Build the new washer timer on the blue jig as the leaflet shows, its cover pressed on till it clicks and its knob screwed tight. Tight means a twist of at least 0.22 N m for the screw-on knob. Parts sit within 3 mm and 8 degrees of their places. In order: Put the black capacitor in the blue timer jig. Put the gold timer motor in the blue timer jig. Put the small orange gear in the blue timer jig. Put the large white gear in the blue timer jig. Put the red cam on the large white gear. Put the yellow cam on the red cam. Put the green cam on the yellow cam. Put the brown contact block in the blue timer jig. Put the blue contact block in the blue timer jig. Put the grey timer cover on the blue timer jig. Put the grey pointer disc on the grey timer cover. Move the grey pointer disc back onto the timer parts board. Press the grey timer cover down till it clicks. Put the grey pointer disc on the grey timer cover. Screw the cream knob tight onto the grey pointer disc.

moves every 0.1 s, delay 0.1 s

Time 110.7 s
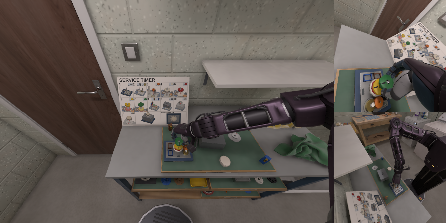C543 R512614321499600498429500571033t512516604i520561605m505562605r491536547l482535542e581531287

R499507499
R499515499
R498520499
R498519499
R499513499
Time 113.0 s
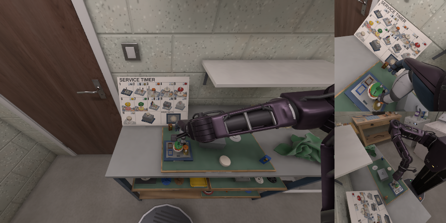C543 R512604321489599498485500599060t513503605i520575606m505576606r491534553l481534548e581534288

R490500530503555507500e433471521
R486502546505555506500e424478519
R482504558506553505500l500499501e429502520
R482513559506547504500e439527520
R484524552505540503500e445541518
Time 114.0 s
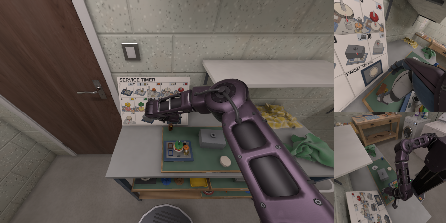C544 R503618355491595529596500529059t513503605i520575606m505576606r491534555l482533550e534543303

R500504499
hold
hold
hold
Rt500499500i499502500m500495499
Rt500494500i497507500m499481492
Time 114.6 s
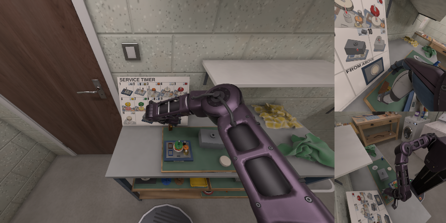C543 R503620355491595530596500529059t513503605i520575606m505576606r491534555l482533550e533546303

Rt500490499i494511499m499465474
Rt500488499i494511498m500468462
Ri495507498m501481466
hold
hold
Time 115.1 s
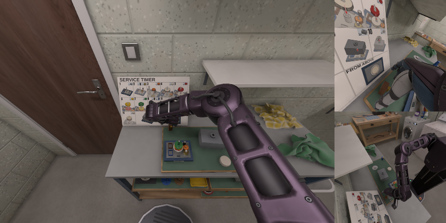C543 R503620355491595530596500529059t513491604i514587604m505538569r491534555l482533550e533546303

Rt500499500i500501500
hold
hold
R500503499500501500500t500503501i500497501
R500507498500502500500t500513502i500488502
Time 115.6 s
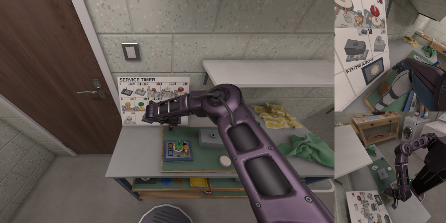C543 R503620355491595530596500529061t513489603i513589604m505536563r491534555l482533550e533546303

R500513498500503500500t500513501
R500515498t500512500i500487500
R500513499t500509499i500489499
R500507499t500511500i500489500
Rt500507500i500496500
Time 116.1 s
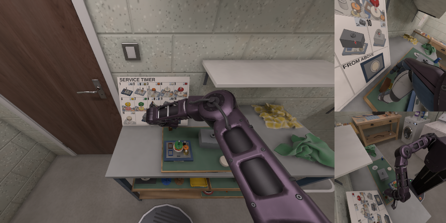C543 R504626355492595530597500526035t513506604i513571605m505536563r491534555l482533550e532550304

Rt501514499i501489500m500500498r500500499l500500498
Rt500501500i500497500m500500499r500499500l501500500
Rt501510498i501487498m500500498r500500499l500500499
Rt499497500i499503500m500500501r500500501l500500501
R500500499t499503500i499496500
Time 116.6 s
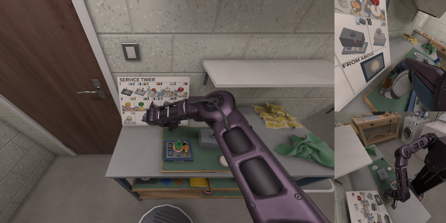C543 R504626355492595530597500526020t513516604i513561605m505536561r491534555l482533550e532550304

Rt499501501i499498501
Ri500496500
Rt500504500i500495500
Rt500505500i500495500
Ri500495500
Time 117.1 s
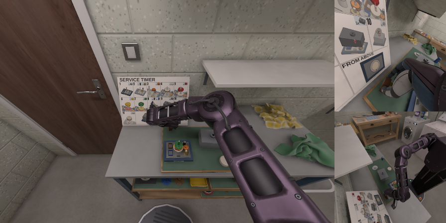C543 R504627355492595530597500526014t512520604i513557605m505536562r491534556l482533550e532551304

Rt500504500i500495500
Rt500502499
Rt501507498i502492497m500500498r500500498l501500499
Rt501511497i502488496m500500497l501500498
Rt501512497r500500497
Rt501513497m500500497l501500498
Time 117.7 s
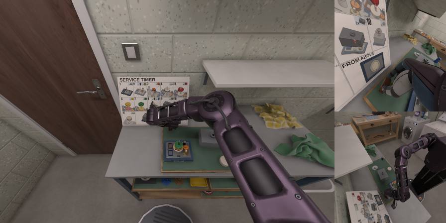C543 R504627355492595530597500526010t513522604i513552605m505536561r491534554l482533549e532550304

Rm500500497r500500498l501500498
Rr500500498
Ri502488496m500500497r500500498l500500498
R499499499
R499494496500496500500m500500497r500500498l500500498e507498501
R500488491500491500500e516492501
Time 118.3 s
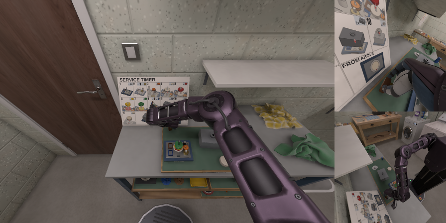C543 R504627355492595530597500526009t513523604i513553605m506537556r492534551l482533546e532551304

R501478484500481500500e530483500
R501471477500471500500m500501499r500501498l500501499e543477497
R501470470500460500500e549471493
R501476464500453500500e551468488
R500486460500448500500e553477485
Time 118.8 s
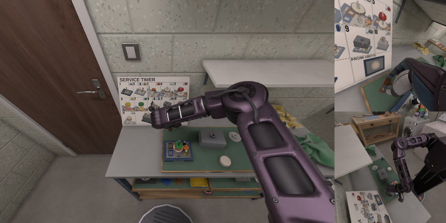C544 R504618348484595526585500552009t513523604i513553605m506537553r492534549l482533544e547542303

R500494459499448500500e560500483
R500499464499454500500t502512497r500501499l500501499e556512483
R500502471500462500500
R499507480500473500500
R498512487499483500500
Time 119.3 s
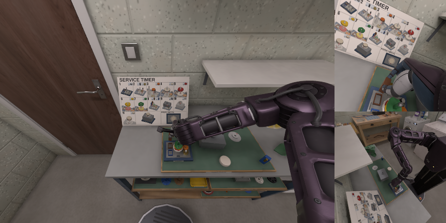C543 R503613329470595506518499598010t513523604i513553605m506538553r492535547l482534543e571540295

R498513494499492500500
R499512498
R500508500
R500505500500500500500
hold
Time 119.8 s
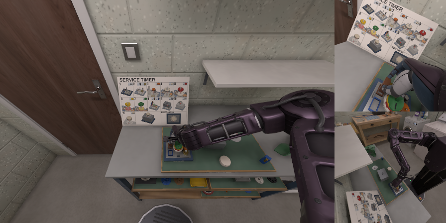C543 R503618326469595500502500600010t513523604i513553605m506538553r492535547l482535543e574544294

R499501499
hold
hold
hold
R499500500500499500500
R499501500500498500500
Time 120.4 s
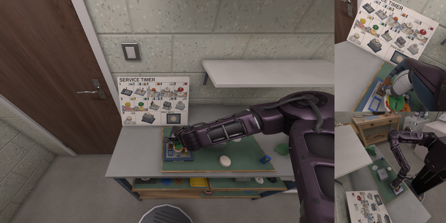C543 R503619326469595501502500600010t513523604i513553605m506538553r492535547l482535543e575544294

R499503500500498500500
R498505499
R498506499
R499506499
R499506499
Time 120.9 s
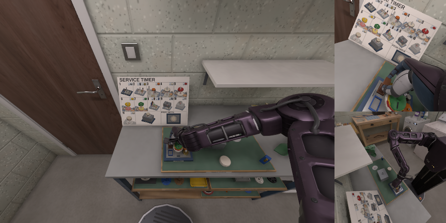C543 R503621326469595500500500600010t513523604i513553605m506538553r492535547l482535543e575546294

R499505500
hold
hold
R499500499
hold
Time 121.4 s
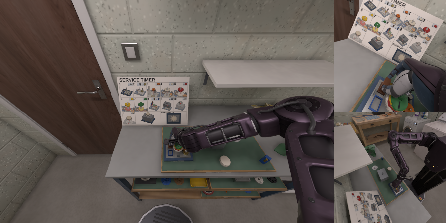C543 R503623326469595500500500600010t513523604i513553605m506538553r492535547l482535543e575548295

Rt500508498i501493498
R499499499t500502500i500498500
Rt500498500i500501500
R499499500t500496500i500503500
Rt500496500i500504500
Rt500497500
R499498499t500499500i500503500m500499503r500499502l500499502e499496500
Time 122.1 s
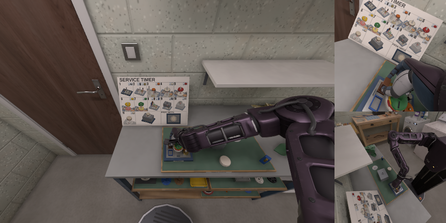C543 R503623326469595500500500600015t513520605i513556606m506538553r492535547l482535543e575548295

R499493499m500499506r500499505l500499504e498491500
R500484499i500502500m500499506r500499505e500483498
R505469498m500500505e507471492
R514458497m500500504l501499503e516462483
R528453494r500500502e528458471
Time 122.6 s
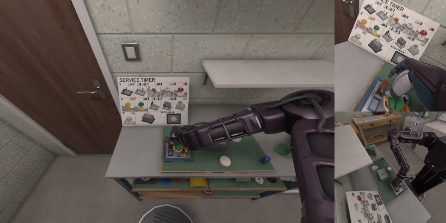C543 R504617326469595500500500600017t513518605i513560606m506536559r492534552l482534547e576542293

R542457492e537461460
R557469489r500500502l500500501e550478448
R567481488l500500501e561503438
R573492487r500500501e562524431
R574498487e555534427
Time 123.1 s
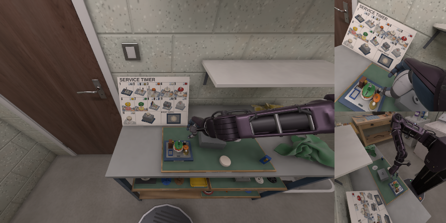C543 R525600322469595500500500600017t513519605i513560606m506536562r492534555l482533549e595529273

R575500487e543534425
R573500487500499499500e531532427
R574500487e520527432
R573500487500497498500
R573500488500491495500
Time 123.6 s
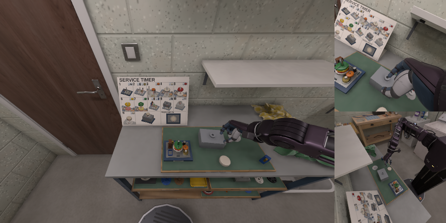C543 R561599316469595500500500600017t513519605i513560606m506536562r492534555l482533550e614544239

R572502488501483491500
R571506489502474487500
R567513489504467484500
R558525490506466483500
R545535491506469485500
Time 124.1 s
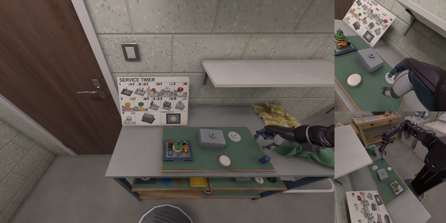C543 R593601310481598496476499597017t513519605i513560606m506536562r492534555l482533550e615550225

R531541494505477489500
R519538496503486493500
R508529499
R502518499501498498500
R499508500
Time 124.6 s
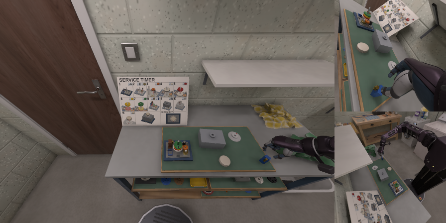C543 R611618307499600500441500581017t513519605i513560606m506536562r492534555l482533550e615553229

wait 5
R498499500
hold
hold
R499499500
hold
Rt500498500i500502500
Rt500495500i500505500
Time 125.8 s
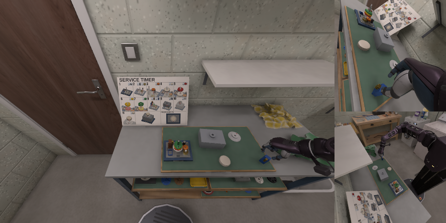C543 R611620307500600500440500580017t513519605i513560606m506536562r492534555l482533550e615554229

R499500500
hold
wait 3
R500501500
R503504500
R505509500500499500500
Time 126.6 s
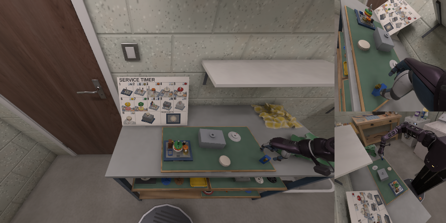C543 R612621307500600500440500580024t513514605i513565606m506536562r492534555l482533550e615554229

R505514500
R503514499
R501510499
R499504500500500500500
hold
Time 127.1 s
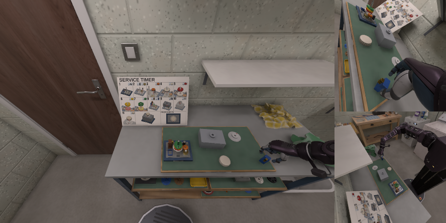C543 R614626307500600500440500580024t513514605i513565606m506536562r492534555l482533550e615555231

hold
hold
Rt500506500i500494500
hold
Ri500494500
Rt500505500i500494500
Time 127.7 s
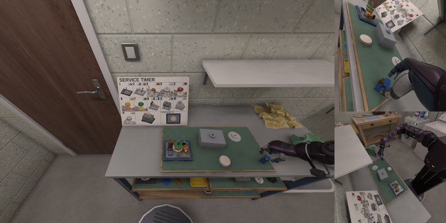C543 R614627307500600500440500580021t513516605i513562606m506536562r492534555l482533550e615555232

Ri500494500
Rt500504500i500494500
Rt499505500i500493500
Rt500501499i500497499
Rt500506498i501493497m500500499
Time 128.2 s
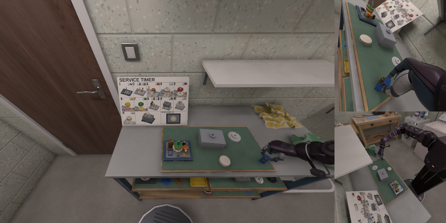C543 R614627307500600500440500580011t513522605i513554606m506536562r492534555l482533550e615555232

Rt501511497i502489496m500500497r500500498l500500498
Rt501514496i502488496l501500498
Rt501513497i502489497m500500497r500500498
Rm500500497r500500498l501501498
Rr500500498
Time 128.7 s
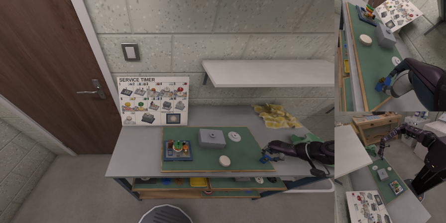C543 R614627307500600500440500580009t513522604i513552605m506536560r492534553l482533548e615555232

Rm500500497r500500498l500500498
hold
R499495499i501488496m500500497r500500498l500500498
R499490499
R494478500500497500500
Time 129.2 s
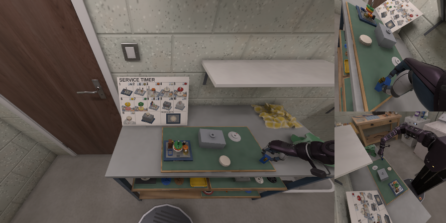C543 R614626307500600500440500580009t513523604i513553605m506537555r492534550l482533545e615555232

R488467500500493500500t502512497m500501499r500501498l500501498
R475457499500485500500
R461453497500476500500
R444459495500466500500e498486510
R432468493499458500500t501512497m500500499r499501499l500501500e498485521
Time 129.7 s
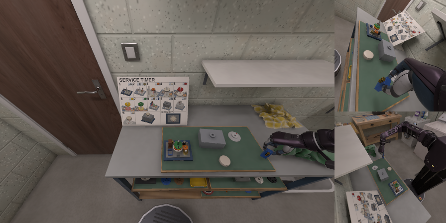C543 R603609307500600501423500564010t514523604i513552605m506537553r492535548l482534543e615552229

R424481490499453500500
R421491489499451501500
R420497489499450501500
R420499491500450501500e484490557
R420500494500450501500
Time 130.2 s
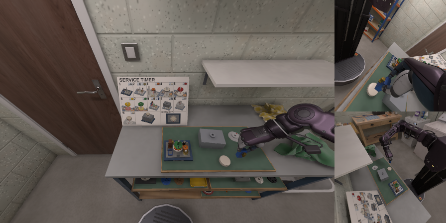C543 R568602302501600500400501493010t514523604i513552605m506537552r491536547l482535543e613547243

R421500498500451501500
R421500504499451501500e452492579
R422500509500451501500e434480580
R423500516500451500500e417475576
R425500522500452500500e404477565
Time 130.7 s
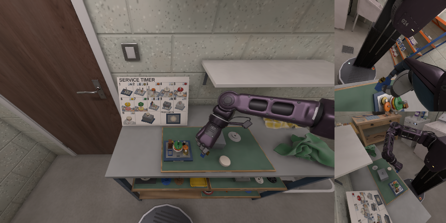C543 R532602304500600500437500422010t514523604i513552605m506537552r491536547l482535543e594541278

R432499524500457500500e398474548
R440499523500462501500e389462528
R456501518501472501500e402463510
R471504513502482501500e425475500
R486512507502491500500e460496500
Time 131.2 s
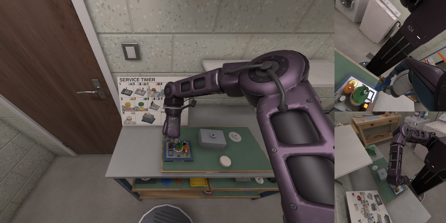C544 R505602314500600499493499400010t514523604i513552605m506537552r491536547l482535543e547527299

R495522503501496500500e487514505
R499530500e503526509
R500533499t500512497e510532510
R500528499e510529508
R499520499e507521505
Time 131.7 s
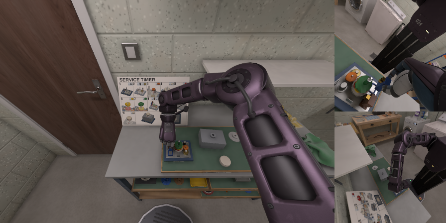C544 R502614316500600499499499400010t513523604i513552605m506537552r491536547l482535543e538533301

R499511499e504513503
R499506499e505508501
Re503505501
hold
hold
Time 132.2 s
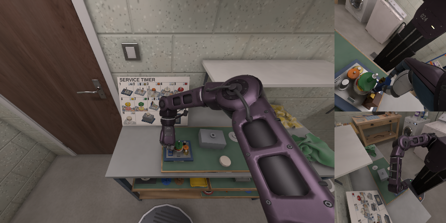C543 R502619316500600500499500400010t513523604i513552605m506537552r491536547l482535543e541540303

hold
hold
R500500498
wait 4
R500502498499497500500
R500504498498496500500e493503501
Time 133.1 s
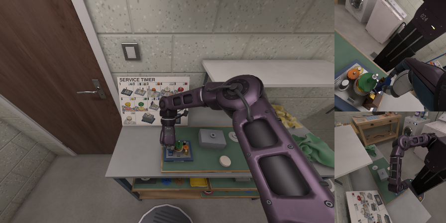C543 R503619316500600500499500400010t513523604i513552605m506537552r491536547l482535543e541540303

R500506498
R500506499
R500506499
R500506499
R499505499
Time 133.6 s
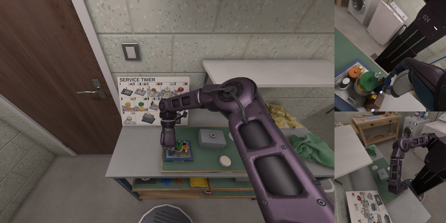C543 R503621315500600498502498400010t513523604i513552605m506537552r491536547l482535543e540542303

R499503499
hold
hold
Rt500510497i501491497
R499499499t500504499i500496499
Rt500499500i500501500
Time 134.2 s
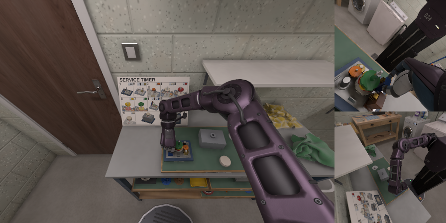C543 R503623315500600498502498400010t513523604i513553605m506537552r491536547l482535543e539543303

Rt500497500i500503500
Rt500495500i500505500
R500498499
R500494499500504500500t500499500i500504500m500500502r500500501l500500501e509501500
R499487499500509500500m500499505l500498502e515500500
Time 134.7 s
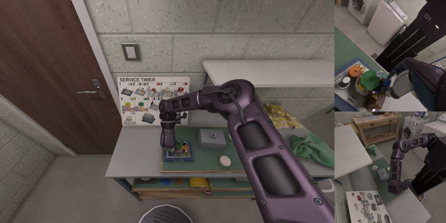C543 R503622315500600498502498400017t513518604i513557605m506537552r491536547l482535543e540542303

R500474499500519500500m500499507r500498505l501497503e528495498
R500463499500528500500m499499506r500499503l501499504e538489494
R500460499500539500500m499500505l500500503e548488490
R500467499500547500500r500500502l500500502e552494487
R500478499500551500500l500499502e555502484
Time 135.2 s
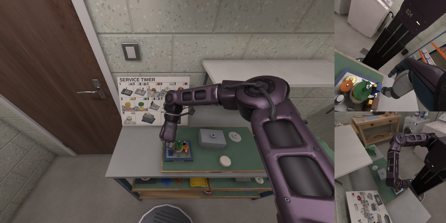C543 R503610315499600499468498405017t513519604i513560605m505536560r491534551l482533547e554539301

R500489499500553500500e553509482
R500496499500553500500r500500502
R503500500500553500500m500500501l500500501
R511500503500553500500r500500502e529472476
R521500507500554500500e525466474
